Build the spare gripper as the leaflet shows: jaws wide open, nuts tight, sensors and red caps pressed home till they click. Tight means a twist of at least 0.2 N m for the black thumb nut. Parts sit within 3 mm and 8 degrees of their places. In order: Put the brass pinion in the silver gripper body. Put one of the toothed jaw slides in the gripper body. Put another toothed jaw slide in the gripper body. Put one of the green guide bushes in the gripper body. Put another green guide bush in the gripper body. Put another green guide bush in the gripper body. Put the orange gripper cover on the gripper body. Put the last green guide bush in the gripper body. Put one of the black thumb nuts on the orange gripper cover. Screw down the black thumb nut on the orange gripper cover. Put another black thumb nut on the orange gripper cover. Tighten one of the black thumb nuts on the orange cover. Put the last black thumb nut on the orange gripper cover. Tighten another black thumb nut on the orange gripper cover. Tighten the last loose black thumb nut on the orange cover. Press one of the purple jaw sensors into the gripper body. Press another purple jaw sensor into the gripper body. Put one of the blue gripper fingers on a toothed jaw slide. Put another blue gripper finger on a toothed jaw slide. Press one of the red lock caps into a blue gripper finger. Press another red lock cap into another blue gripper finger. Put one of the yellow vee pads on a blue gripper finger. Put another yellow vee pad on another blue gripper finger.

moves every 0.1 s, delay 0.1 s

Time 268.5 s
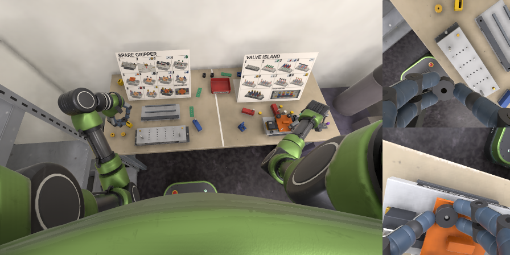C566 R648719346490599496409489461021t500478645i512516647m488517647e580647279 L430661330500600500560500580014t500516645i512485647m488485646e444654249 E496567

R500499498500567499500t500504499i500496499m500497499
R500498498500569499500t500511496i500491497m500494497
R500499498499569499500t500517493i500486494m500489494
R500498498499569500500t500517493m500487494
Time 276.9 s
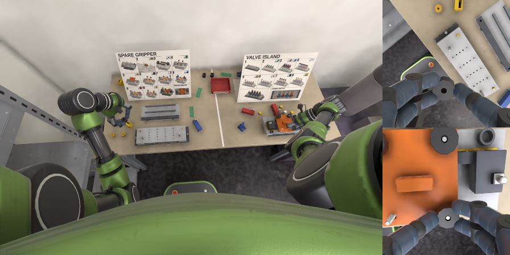C566 R647719346510599501599490512014t500483644i512515646m488515647e598635291 L430661330500600500560500580014t500516645i512485647m488485646e444654249 E496567

R499498500500549500500i500477489
R499498500500555500500
R500498500501557500500
R500498500501558500500
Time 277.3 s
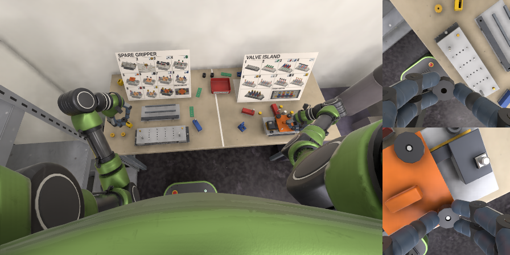C566 R647719346510599495593489464013t500484644i512514646m488514646e595638287 L430661330500600500560500580014t500516645i512485647m488485646e444654249 E496567

R500498499501558500500
R500498499501558499500
R500498499501558499500
R500498499500557499500
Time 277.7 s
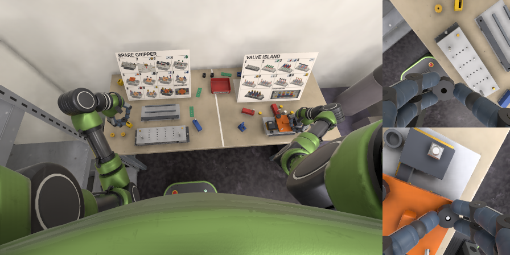C566 R647719346505599490548489413013t500484644i512514646m488514646e589643281 L430661330500600500560500580014t500516645i512485647m488485646e444654249 E496567

R500497499501542499500
R499497499501523499500
hold
hold
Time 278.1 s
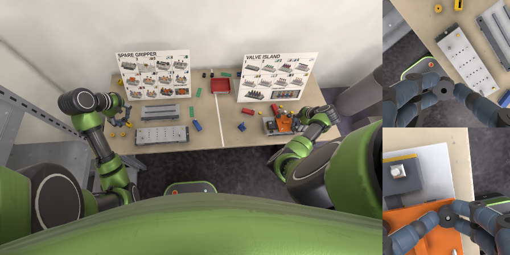C566 R648719346499599489498489401013t500484644i512514646m488515647e584646278 L430661330500600500560500580014t500516645i512485647m488485646e444654249 E496567

hold
R498498499500501500500t500523489i500481492m500478490
Rt500510496i500492497m500491497
Rt500499500i500501500m500501500
Rt500498500i500502500m500502500
Rt500497500i500503500m500503500
